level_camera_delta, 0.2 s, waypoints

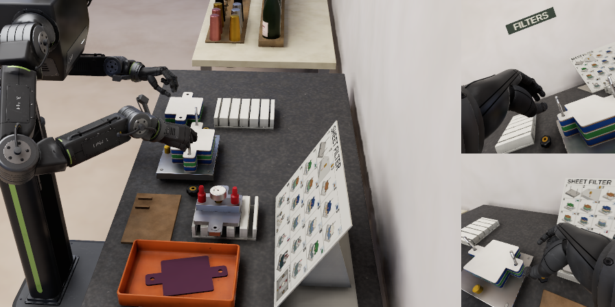R -145 899 1419, 5 76 65, 100 0 -8, 35, tips 13 7 104, 13 72 105, 5 37 63, -8 34 55, -18 33 50. L -200 900 1700, 61 66 -45, -75 66 -5, 10, tips 13 -28 104, 20 -51 106, 5 -51 105, -8 -34 55, -17 -33 50. Base. Camera 1882, -1 56 83, 100 1 0

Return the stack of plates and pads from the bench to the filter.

R494491512501500499499t500499500i500501500m500500500r500500500l500500500 L521495541503503523501t500500500i500499500m500499500r500500500l500500500 B500500500
